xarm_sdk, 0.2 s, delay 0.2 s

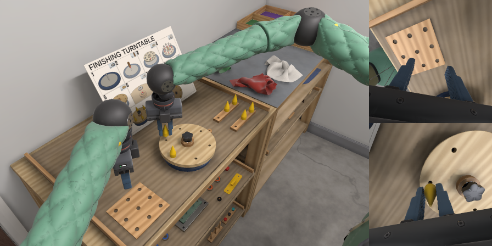R 747 198 104, 0 0 -100, -50 -87 0, 21. L 642 401 134, 0 1 -100, 93 -36 0, 55. Camera 162 564 761, 59 -45 -67, -61 -80 0
right.set_servo_cartesian([747.5, 198.0, 104.2, 179.8, 0.1, -29.8])
right.set_gripper_position(159)
left.set_servo_cartesian([642.5, 401.5, 133.9, -179.7, -0.4, 69.1])
left.set_gripper_position(426)

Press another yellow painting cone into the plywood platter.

right.set_servo_cartesian([747.2, 198.9, 93.4, 179.7, 0.0, -29.8])
right.set_gripper_position(0)
left.set_servo_cartesian([642.5, 402.3, 133.4, -179.7, -0.3, 69.1])
